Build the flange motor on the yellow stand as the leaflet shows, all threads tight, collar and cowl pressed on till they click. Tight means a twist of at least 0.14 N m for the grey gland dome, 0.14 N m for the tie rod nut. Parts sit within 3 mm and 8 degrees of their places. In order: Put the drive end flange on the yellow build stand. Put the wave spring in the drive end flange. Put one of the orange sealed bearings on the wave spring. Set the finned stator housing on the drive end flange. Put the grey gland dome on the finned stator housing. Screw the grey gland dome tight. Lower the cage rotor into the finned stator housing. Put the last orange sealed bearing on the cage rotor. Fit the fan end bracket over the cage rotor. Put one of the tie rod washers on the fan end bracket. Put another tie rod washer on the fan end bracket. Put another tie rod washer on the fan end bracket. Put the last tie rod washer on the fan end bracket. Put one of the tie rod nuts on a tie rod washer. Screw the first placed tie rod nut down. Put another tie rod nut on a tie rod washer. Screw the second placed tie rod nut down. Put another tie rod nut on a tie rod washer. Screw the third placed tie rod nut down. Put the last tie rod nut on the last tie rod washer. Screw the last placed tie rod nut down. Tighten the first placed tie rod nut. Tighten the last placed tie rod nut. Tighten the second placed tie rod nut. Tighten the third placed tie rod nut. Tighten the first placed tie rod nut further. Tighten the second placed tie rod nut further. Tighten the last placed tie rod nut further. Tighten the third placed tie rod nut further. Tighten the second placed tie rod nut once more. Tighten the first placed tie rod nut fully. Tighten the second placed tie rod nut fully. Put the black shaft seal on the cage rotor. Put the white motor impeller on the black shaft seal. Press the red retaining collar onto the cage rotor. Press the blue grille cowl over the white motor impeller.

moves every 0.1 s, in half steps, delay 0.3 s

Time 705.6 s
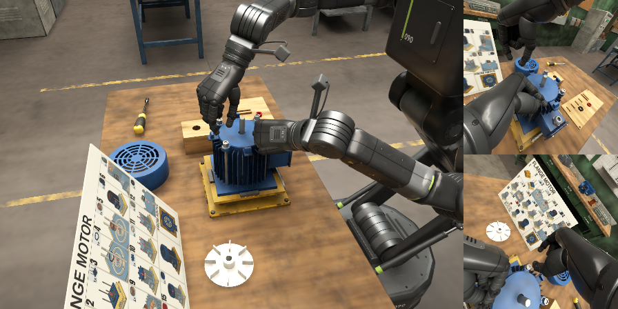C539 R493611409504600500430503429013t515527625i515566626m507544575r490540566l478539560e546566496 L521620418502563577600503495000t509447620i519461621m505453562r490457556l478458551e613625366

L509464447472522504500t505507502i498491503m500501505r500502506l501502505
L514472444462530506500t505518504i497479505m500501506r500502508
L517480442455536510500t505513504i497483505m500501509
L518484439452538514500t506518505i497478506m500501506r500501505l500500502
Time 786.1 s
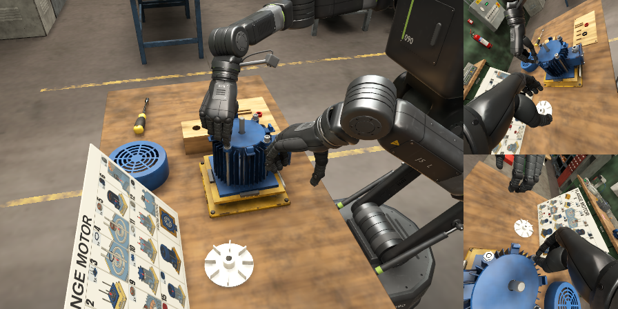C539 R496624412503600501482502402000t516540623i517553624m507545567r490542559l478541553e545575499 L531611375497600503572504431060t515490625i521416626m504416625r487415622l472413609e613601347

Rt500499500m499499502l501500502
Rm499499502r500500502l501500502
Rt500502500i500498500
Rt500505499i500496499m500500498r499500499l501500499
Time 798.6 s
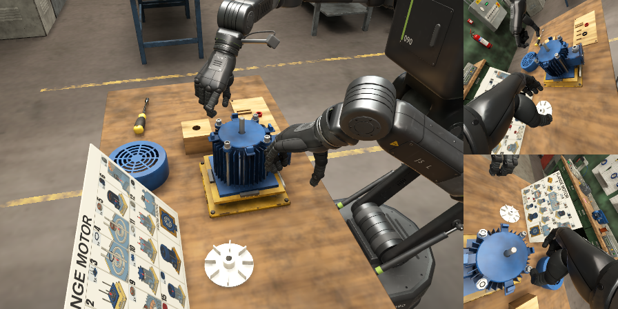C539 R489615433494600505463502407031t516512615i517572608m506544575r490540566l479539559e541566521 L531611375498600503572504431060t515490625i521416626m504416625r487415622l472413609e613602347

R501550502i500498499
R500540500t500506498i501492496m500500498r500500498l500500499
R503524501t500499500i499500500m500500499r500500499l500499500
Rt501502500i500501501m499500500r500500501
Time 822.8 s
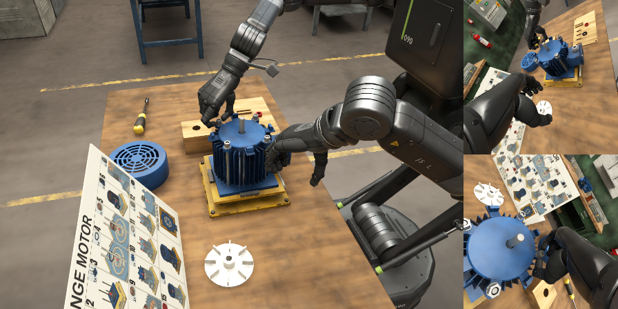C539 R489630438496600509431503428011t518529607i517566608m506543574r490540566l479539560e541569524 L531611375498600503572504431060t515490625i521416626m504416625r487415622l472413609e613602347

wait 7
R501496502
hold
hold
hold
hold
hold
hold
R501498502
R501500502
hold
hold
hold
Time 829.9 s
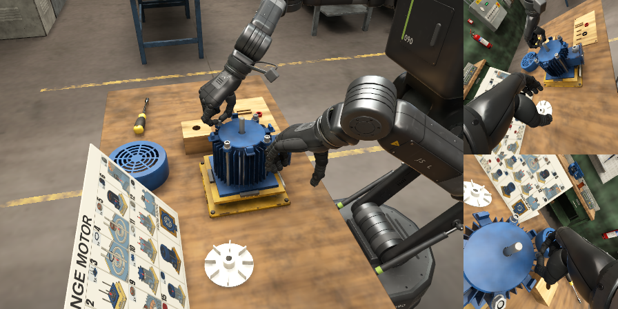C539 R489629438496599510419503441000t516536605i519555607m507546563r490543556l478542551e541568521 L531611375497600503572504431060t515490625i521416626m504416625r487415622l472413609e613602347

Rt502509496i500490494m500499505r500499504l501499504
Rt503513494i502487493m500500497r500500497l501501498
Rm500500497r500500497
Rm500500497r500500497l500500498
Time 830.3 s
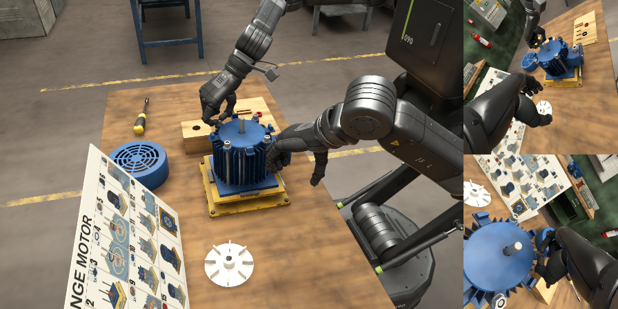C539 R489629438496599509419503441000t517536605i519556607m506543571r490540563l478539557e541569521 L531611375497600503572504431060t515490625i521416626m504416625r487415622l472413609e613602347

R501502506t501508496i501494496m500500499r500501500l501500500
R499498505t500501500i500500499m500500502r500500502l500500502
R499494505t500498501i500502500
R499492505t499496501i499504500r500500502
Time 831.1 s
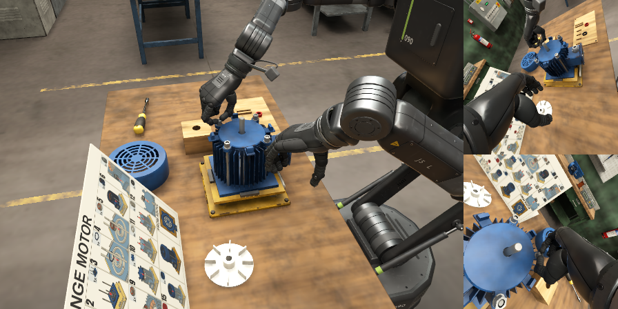C539 R489628438497599510420503441002t517534606i518558607m507544571r491540562l479540557e541568521 L531611375498600503572504431060t515490625i521416626m504416625r487415622l472413609e613602347

Rt501499500i500503500l500500501
Rm500500501r499500502l500500502
R501496502
Rm500500501
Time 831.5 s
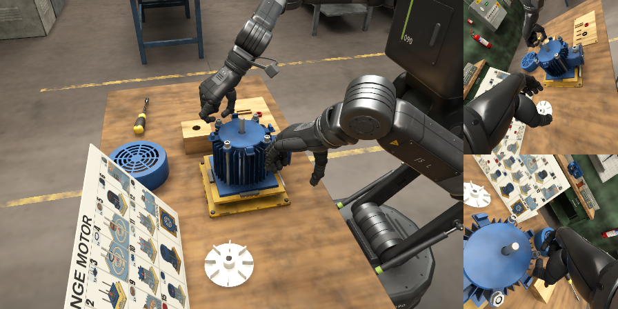C539 R489627438497599510419503441010t517529606i518564608m506544573r491540564l479539558e541567522 L531611375497600503572504431060t515490625i521416626m504416625r487415622l472413609e613602347

hold
hold
R500500500500490500500
R500502500500478500500
R498504501498474501500
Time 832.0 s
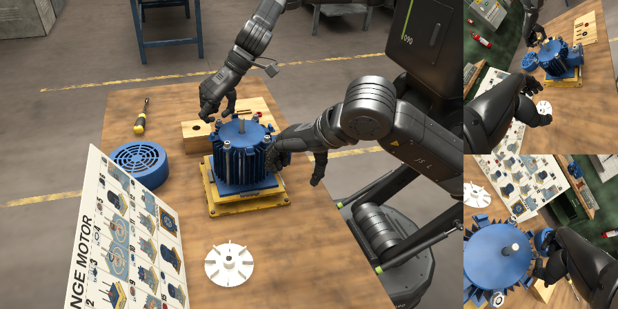C539 R489627438497599510420503441010t518529606i518565607m506544574r490540566l478539560e541567522 L531611375498600503572504431060t515490625i521416626m504416625r487415622l472413609e613602347

R499504503497478499500
R501504502499486498500
R501500502500494500500e500496496
hold
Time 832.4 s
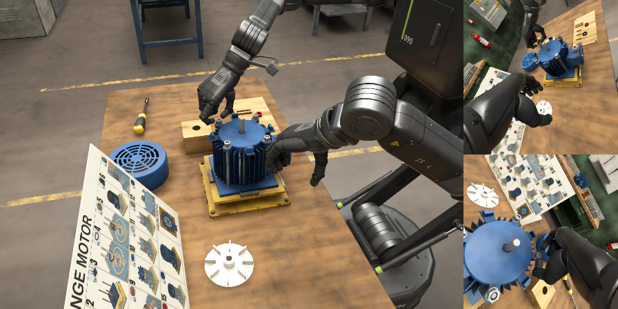C539 R488627438495599509428503430011t518529606i518565607m506544574r490540566l478539560e541568523 L531611375498600503572504431060t515490625i521416626m504416625r487415622l472413609e613602347

hold
R504508502500502500500
R501512502500504500500
R503510501500504500500
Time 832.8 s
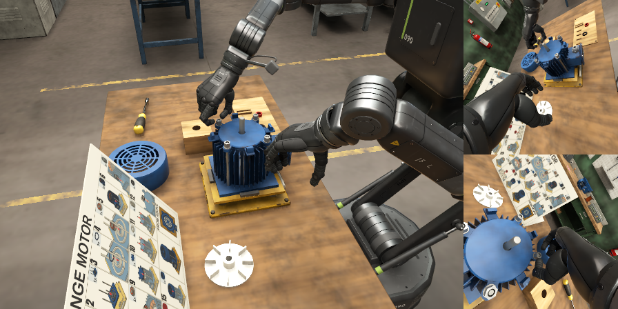C539 R488628438495600509431503427011t518529606i518565607m506544574r490540566l478539560e541568524 L531611375498600503572504431060t515490625i521416626m504416625r487415622l472413609e613601347

R503502501498504501500
R503498501498504501500
R502496503500502500500
hold
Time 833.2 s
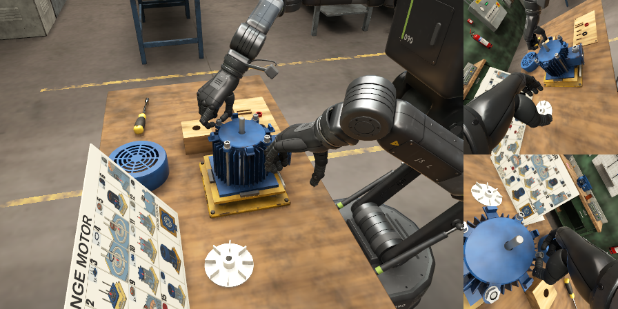C539 R488630438496600509430503429011t518529606i518565607m506544574r490540566l478539560e541569523 L531611375498600503572504431060t515490625i521416626m504416625r487415622l472413609e613601347

hold
R501498502
hold
hold
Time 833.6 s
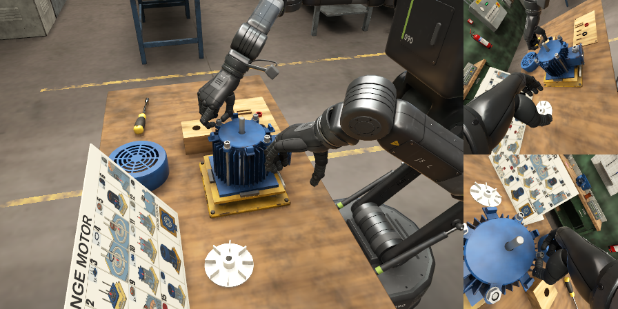C539 R488630438496600509429503430011t518529606i518565607m506544574r490540566l478539560e541569523 L531611375497600503572504431060t515490625i521416626m504416625r487415622l472413609e613601347

hold
R502496503t500505500i500495500
hold
R502496503500502500500
Ri500498500
R501498502500502500500t500498499
R501498502t500501498i500497499m500500498r500500498l501500498
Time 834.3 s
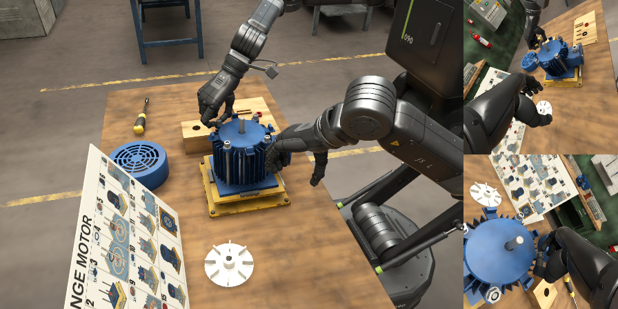C539 R489630438496600509429503430005t518533607i518561608m506544574r490540566l478539560e541569523 L531611375497600503572504431060t515490625i521416626m504416625r487415622l472413609e613601347

Rt500503498i501495498m500500497r500500497l501500497
Rm500500497
Rt500500501i500501501m500500502r500500502l500500501
Rt500502500i500499500m500500502r500500502
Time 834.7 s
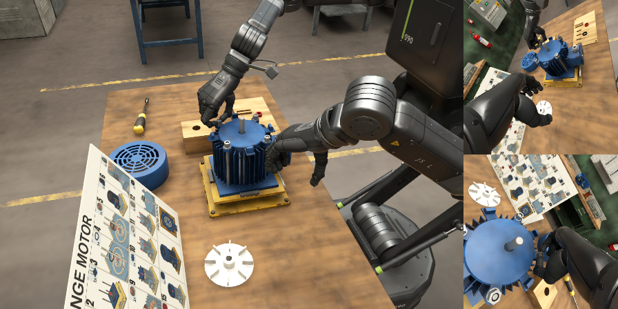C539 R489630438496600509428503431003t518533605i518558607m506544572r490540564l479539558e541569523 L531611375498600503572504431060t515490625i521416626m504416625r487415622l472413609e613601347

Rt500504499i500498499m500500498r500501498l500500499
Ri500498499r500500497
R501498502500502500500i500497499r500500497
R501498502500504500500t501506497i501495498m500500497r500500497l501501498
R502500503500506500500t501507497i501494498m500500497l501501498
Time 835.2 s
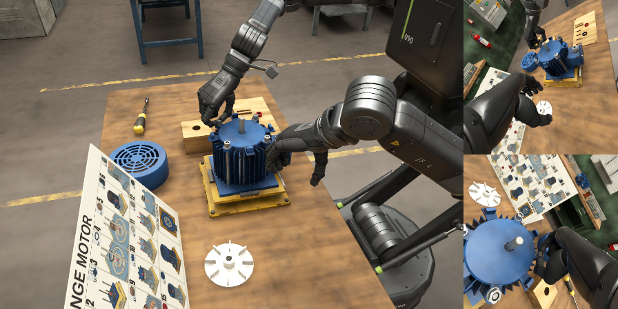C539 R489630438496600509428503431002t517534606i518557607m506544571r490541564l479539558e541569523 L531611375497600503572504431060t515490625i521416626m504416625r487415622l472413609e613601347

R502500503498506501500i501494497m500500497r500500497l501501498
R500500504500506500500m500500497r500501497l500500498
R500500504500506500500m500500497l500500498
Rm500500497r500501497l500500498
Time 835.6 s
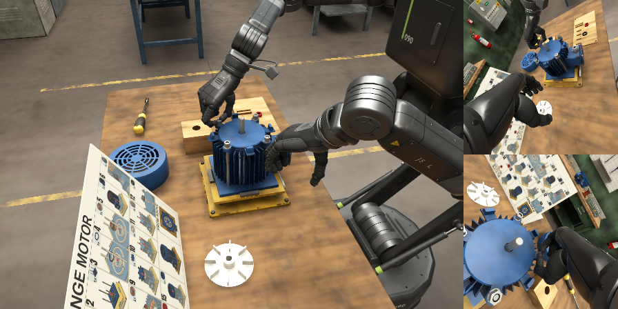C539 R489630438496600509426503433002t517534606i518558608m506544567r490541560l479540555e541569523 L531611375498600503572504431060t515490625i521416626m504416625r487415622l472413609e613601347

hold
hold
R501500502500502500500t501510496i501491496m500501499r500501499l500501499
R499500503500506500500t502510495i502491495
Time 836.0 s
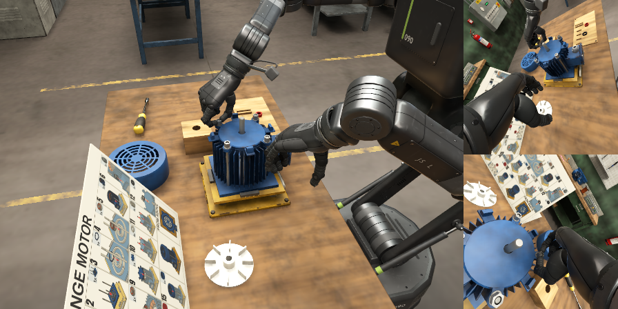C539 R489630438496600509424503435002t517534606i518558607m506544564r490541558l479540553e541569522 L531611375497600503572504431060t515490625i521416626m504416625r487415622l472413609e613601347

R501500502500508500500
R502500503500506500500t502510495i502492496r499501499
R504500502500504500500t501510495
hold
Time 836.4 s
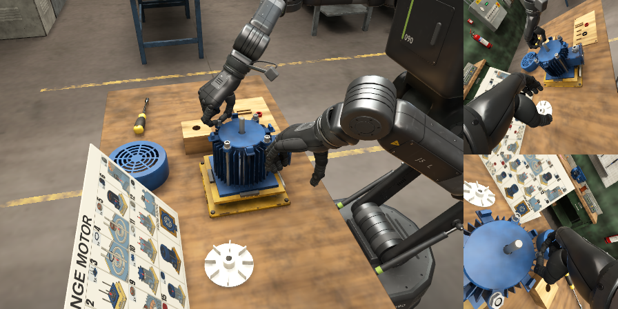C539 R488630438496600509422503437000t517535606i519556607m507545563r490542556l478541551e541569522 L531611375497600503572504431060t515490625i521416626m504416625r487415622l472413609e613601347

Ri500492496
Rt502510496
hold
Ri502491496
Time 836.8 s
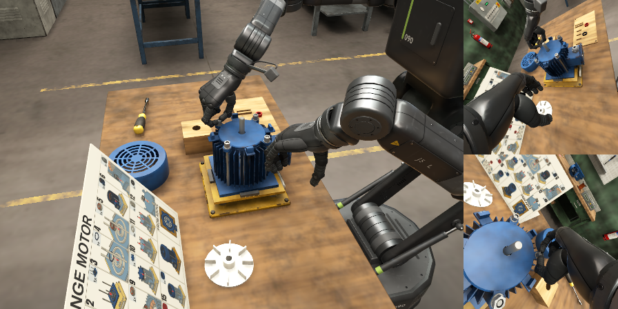C539 R489629438496600509421503439000t516536605i520556607m506545563r490543555l478541551e541569522 L531611375497600503572504431060t515490625i521416626m504416625r487415622l472413609e613601347

hold
hold
Rt502510495
R502504503500502500500t503513494i501489494
R502504503500504500500t503513493i501489493
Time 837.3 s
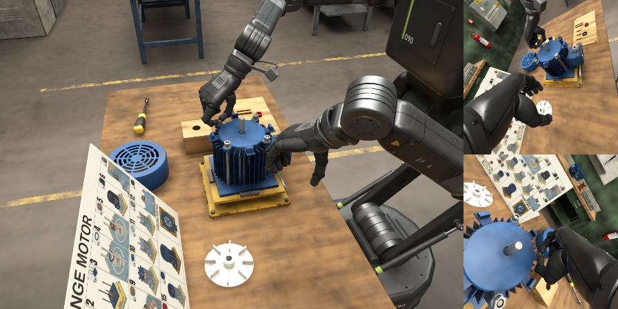C539 R489629438496600509421503439000t516536606i520555607m506545563r490543555l478541551e541569522 L531611375497600503572504431060t515490625i521416626m504416625r487415622l472413609e613601347

R502504503500506500500t503513493l500501500
R500504504500508500500i503488493
hold
Rl501500500
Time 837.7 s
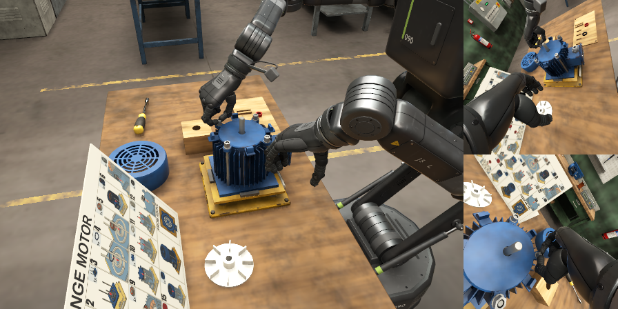C539 R489629438496600509419503441000t516536606i519555607m507545563r490543555l477542551e541569521 L531611375497600503572504431060t515490625i521416626m504416625r487415622l472413609e613601347

hold
R500506504
hold
hold
hold
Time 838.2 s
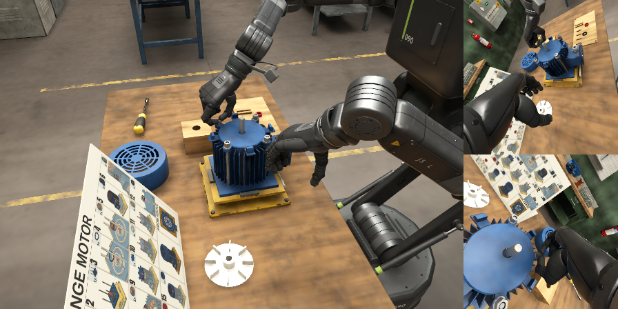C539 R489629438496600509418502443000t516536605i519554607m507545563r490543555l477542551e541569521 L532611375497600503572504431060t515490625i521416626m504416625r487415622l472413609e613601347

hold
Rt504514494
R504512507501502497500t502507497
R504508507t502504499i502493496m500500501r500499502l501499501
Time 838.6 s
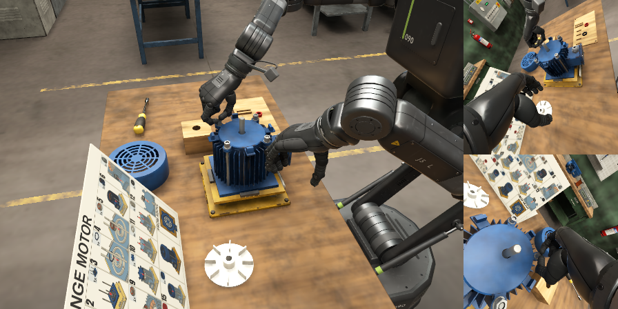C539 R488628437496600509418502443000t517542602i519554607m507545563r490543555l477542551e541568521 L532611375497600503572504431060t515490625i521416626m504416625r487415622l472413609e613601347

R504504507t501496502i500501499m500500502r501497503l501498503
R506500506t500488504i498510501m500499507r500498508l501498505
R505496501t499486505i497511502m500497509r500498508l501498507
R504492502t500485506i498511502m500498508
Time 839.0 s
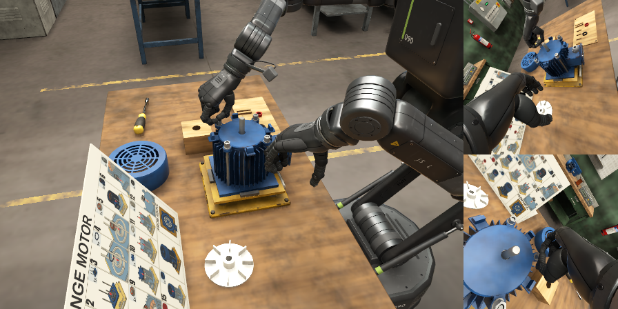C539 R488629438497600509418503443000t518542602i520554606m506545563r490542556l478541552e541569521 L531611375497600503572504431060t515490625i521416626m504416625r487415622l472413609e613601347

R503492501t500489504i499504501m500500505r500501503
Rt500494502r500500502
Rt500501500r500500501
R503496501t500503499
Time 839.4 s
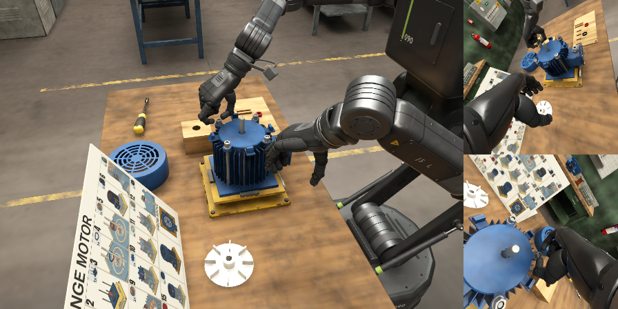C539 R489628438498600509418503444012t517527607i518566608m507543573r490540565l479539559e541568521 L531611375497600503572504431060t515490625i521416626m504416625r487415622l472413609e613601347

Rt500503499
hold
hold
R503506505501486502500
R504512507501474502500
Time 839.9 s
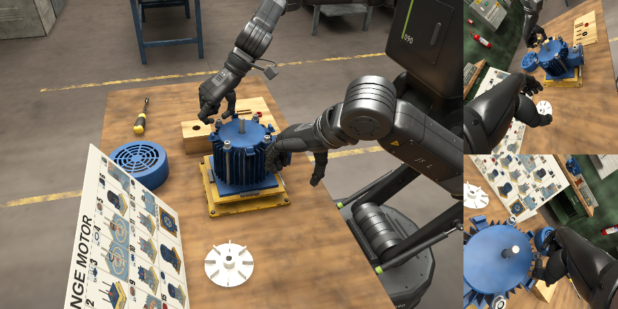C539 R489627438497600509418503443011t517528607i517565608m507543574r490540566l479539559e541568521 L531611375497600503572504431060t515490625i521416626m504416625r487415622l472413609e613601347

R504512507
R502502503500496500500
Re500494496
hold
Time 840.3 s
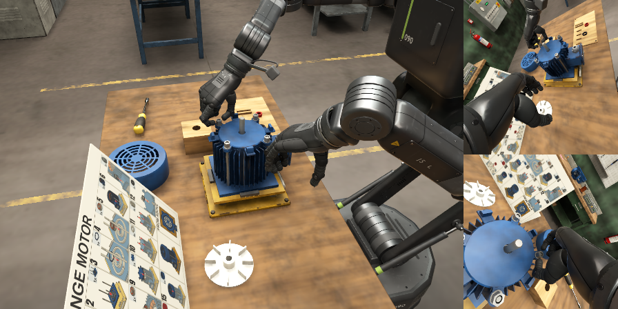C539 R489629438496599509424503435011t517528607i517565608m507543574r490540566l479539559e541569523 L531611375498600503572504431060t515490625i521416626m504416625r487415622l472413609e613601347

hold
hold
hold
R502500503
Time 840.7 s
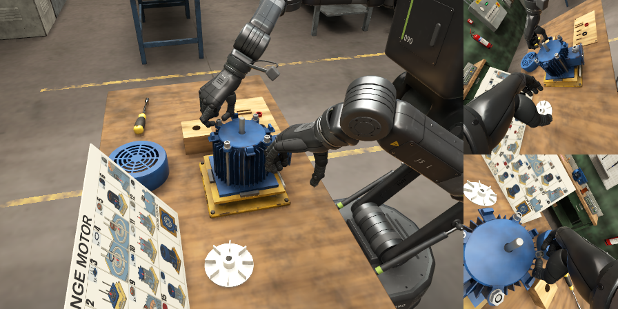C539 R489629438496599510424503435011t517528607i517565608m507543574r490540566l479539559e541569523 L531611375497600503572504431060t515490625i521416626m504416625r487415622l472413609e613602347

R502500503
hold
hold
hold
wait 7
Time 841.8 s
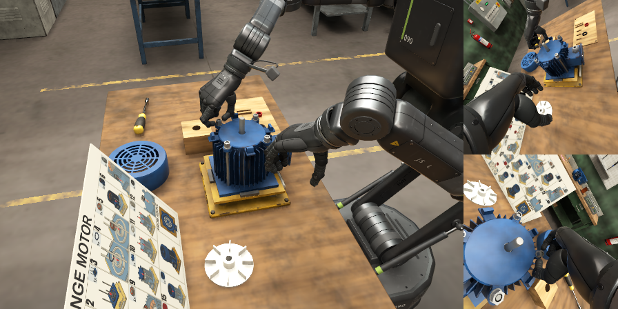C539 R489630438496599510424503435011t517528607i517565608m507543574r490540566l479539559e541569523 L531611375497600503572504431060t515490625i521416626m504416625r487415622l472413609e613602347

hold
hold
hold
hold
R503498501
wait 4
Rt500504500i501495500
hold
R501498502500502500500i501495500
Rt500502500
R499498503500502500500t500502500
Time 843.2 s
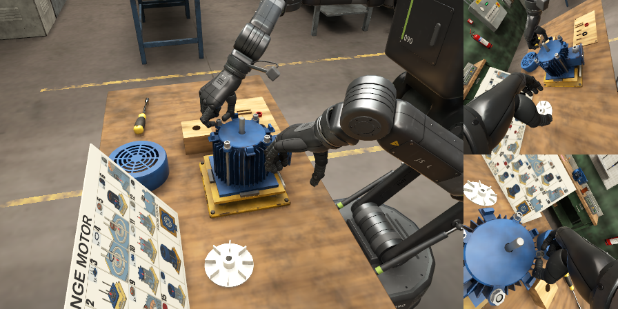C539 R489630438496599510424503435010t517529607i518565608m507543574r490540566l479539559e541569523 L531611375498600503572504431060t515490625i521416626m504416625r487415622l472413609e613602347

hold
Rt500500499i500497499m500500499r500500499
Rt501502497i501494497m500500497r500500497l500500497
Rl501500497
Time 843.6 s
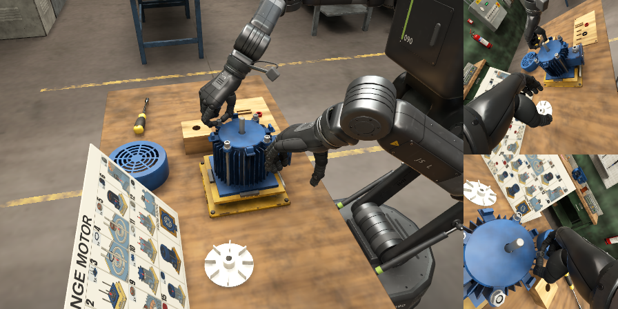C539 R489630438496599510423503436004t517533607i518560608m507543574r490540566l479539559e541569522 L531611375497600503572504431060t515490625i521416626m504416625r487415622l472413609e613602347

Rt500503499i501495498m500500497r500500497
R504498502500502500500t500503499i501495498m500500497r500500497l501501498
R504498502500506500500t500506498i501492497m500500497l500500498
R504498502500510500500i501492496m500500497r500500497l500500498
R504498502500512500500t500507497i501491496m500500497r500500497l500500498
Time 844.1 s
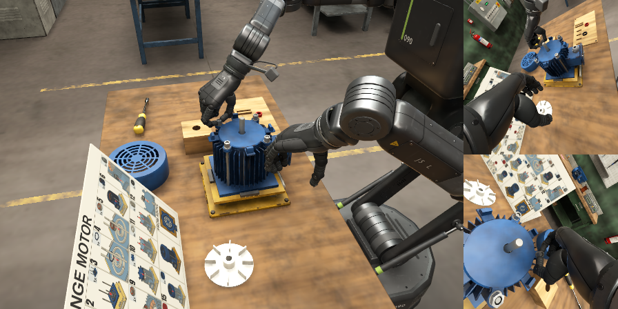C539 R489630438496599510423503436002t518534606i519558608m507543570r490540563l479539556e541569522 L531611375498600503572504431060t515490625i521416626m504416625r487415622l472413609e613602347

R504498502500512500500m500500497l500501498
Rm500500497r500501498l500501498
Rr500501498l500501498
Rm500501498
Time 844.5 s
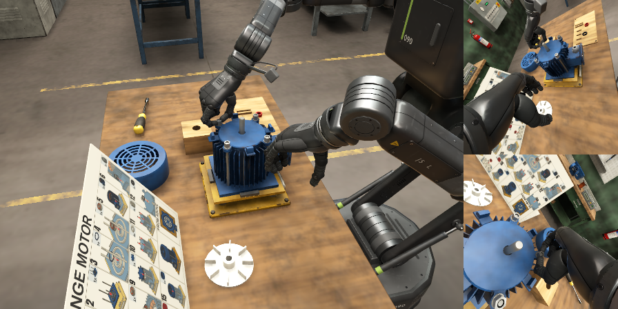C539 R489630438497599510419503441002t517534606i518558608m507544567r490540559l479540554e541569521 L531611375498600503572504431060t515490625i521416626m504416625r487415622l472413609e613602347

hold
R502500503500502500500t502508496i502490494m500501499r500501499l500501499
R502500503500506500500t502510495i502488493
R503500505500510500500r500502499
R503500505500512500500
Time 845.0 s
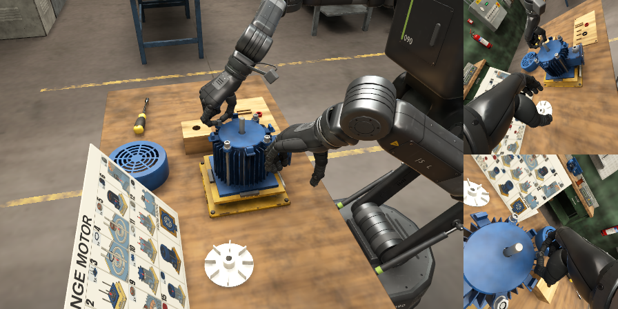C539 R489630438497599510418503443002t517534606i518558608m507544563r490541557l478541551e541569521 L531611375498600503572504431060t515490625i521416626m504416625r487415622l472413609e613602347

R505500504500512500500
hold
hold
hold
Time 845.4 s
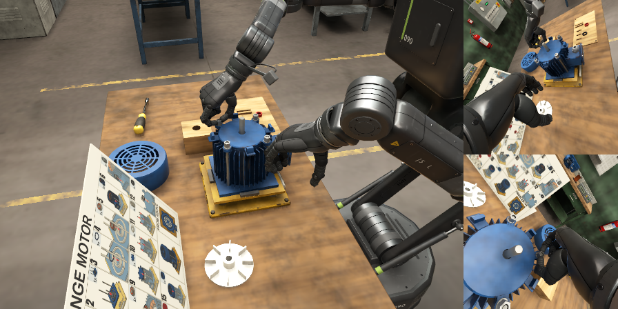C539 R489630438498599510414503449002t516534606i518558608m507545563r490543556l478542551e541569520 L531611375498600503572504431060t515490625i521416626m504416625r487415622l472413609e613602347

R503500505500504500500t503513493i503485491
R503500505500508500500t503514493i503484490r499501500
R503500505502510499500
R503500505502510499500
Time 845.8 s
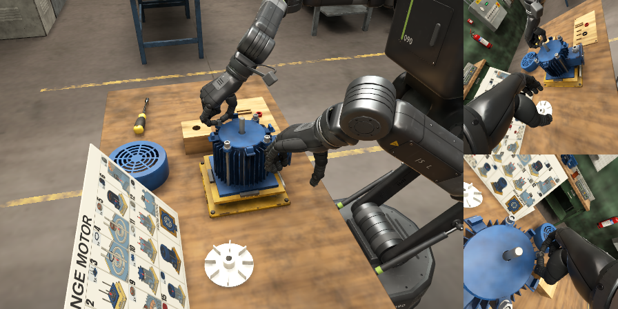C539 R489630438498599510413503450002t516534606i518558608m507545563r490543556l478542551e541569519 L531611375498600503572504431060t515490625i521416626m504416625r487415622l472413609e613602347

hold
hold
hold
hold
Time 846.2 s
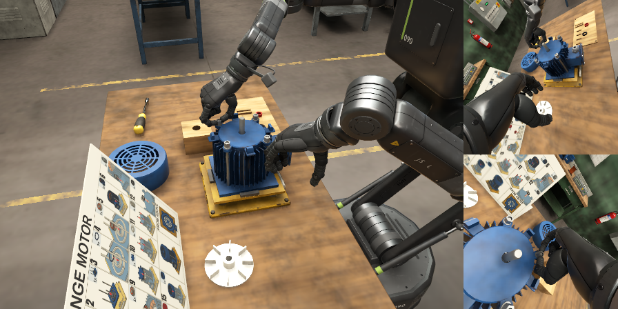C539 R489630438498599510410503456002t517534606i520558608m507545563r490543556l478542551e541569518 L531611375497600503572504431060t515490625i521416626m504416625r487415622l472413609e613602347

hold
R503500505500504500500
R503500505500506500500
R503500505500508500500
R505500504500508500500
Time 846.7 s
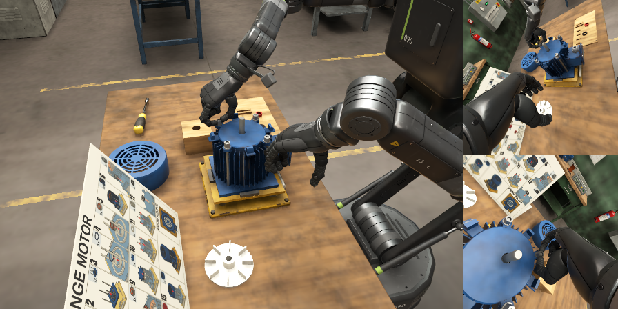C539 R489630438498599510410503457002t517534606i520558608m507545563r490543556l478542551e541569518 L531611375498600503572504431060t515490625i521416626m504416625r487415622l472413609e613602347

hold
Rt504514493
hold
hold
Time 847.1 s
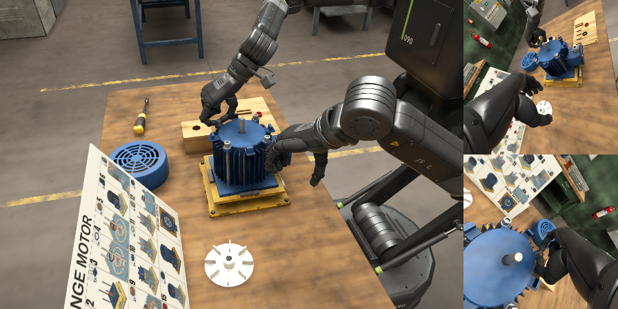C539 R489630439498599510408503461002t517534606i520558608m507545563r490543556l478542551e541569517 L531611375498600503572504431060t515490625i521416626m504416625r487415622l472413609e613602347

R505500504500504500500
R505500504500506500500
R505500501500508500500
R505500501499508498500e501494490
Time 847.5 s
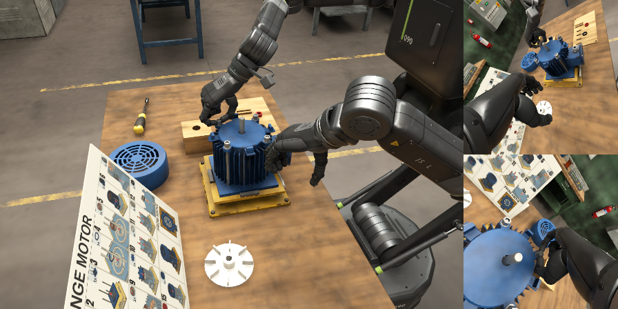C539 R489630439499599510408503462002t517534606i520558608m507545563r490543556l478542551e541569517 L531611375498600503572504431060t515490625i521416626m504416625r487415622l472413609e613602347

hold
R505500501502502499500
hold
hold
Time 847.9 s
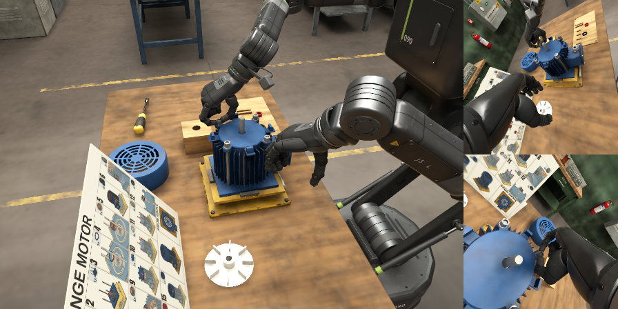C539 R489630439499600510406503466002t517534606i520558608m507545563r490543556l478542551e541568516 L531611375498600503572504431060t515490625i521416626m504416625r487415622l472413609e613602347

hold
hold
R505500501500502500500
R505500501500506500500
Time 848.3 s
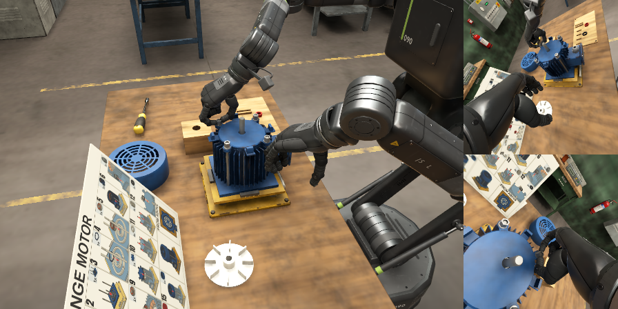C539 R489630439499599511406503466002t517534606i520558608m507545563r490543556l478542551e541567515 L531611375498600503572504431060t515490625i521416626m504416625r487415622l472413609e613602347

R505500501500508500500
R505500501499508498500
hold
Rt505514492
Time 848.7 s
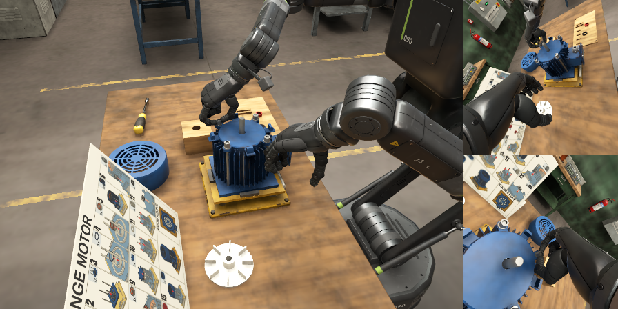C539 R489630439499599511405503469002t517534606i520558608m507545563r489544556l478542551e541567515 L531611375498600503572504431060t515490625i521416626m504416625r487415622l472413609e613602347

hold
hold
hold
R505500501500502500500
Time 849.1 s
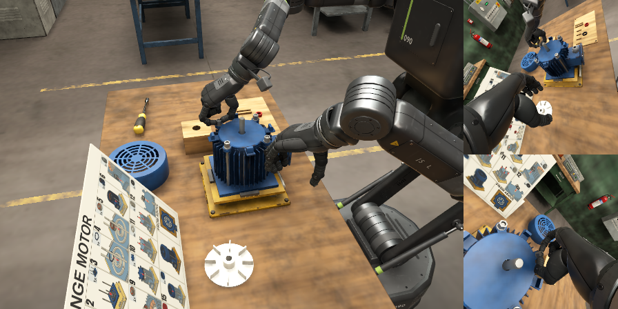C539 R489630439500599510404503471002t517534606i520558608m507545563r489544556l478542551e541568514 L531611375498600503572504431060t515490625i521416626m504416625r487415622l472413609e613602347

R505502501500506500500
R505502501500508500500
R505502501500508500500
hold
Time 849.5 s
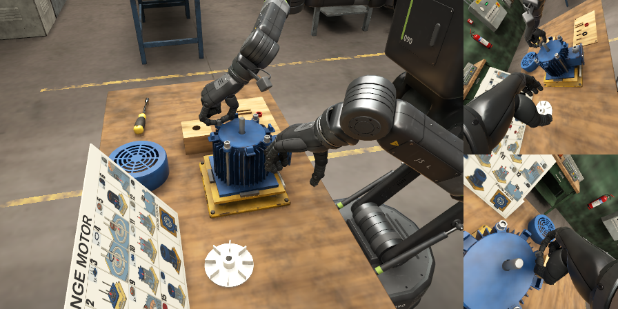C539 R489630439500599510404503473002t517534606i520558608m507545563r489544556l478542551e541568514 L531611375498600503572504431060t515490625i521416626m504416625r487415622l472413609e613602347

hold
hold
hold
hold
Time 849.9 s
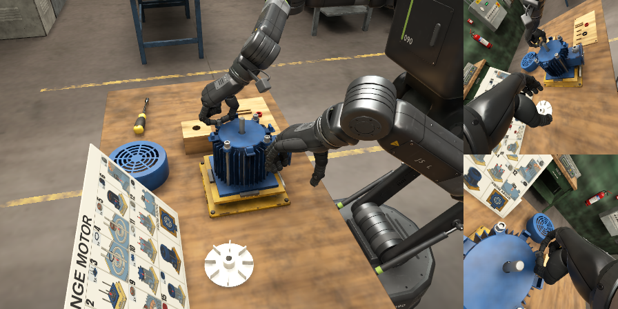C539 R489630439500599510403502476002t517534606i520558608m507545563r489544556l478542551e542568513 L531611375498600503572504431060t515490625i521416626m504416625r487415622l472413609e613602347

hold
R504500502502504499500
R504500502502506499500
R504500502500508500500t505514493i502484489
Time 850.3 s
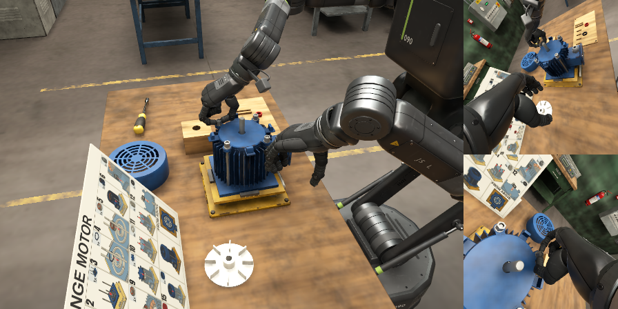C539 R489630439500599510403502476002t518534606i520558608m507545563r489544556l478542551e542568513 L531611375498600503572504431060t515490625i521416626m504416625r487415622l472413609e613602347

hold
R504500502499504498500
hold
R504500502500502500500
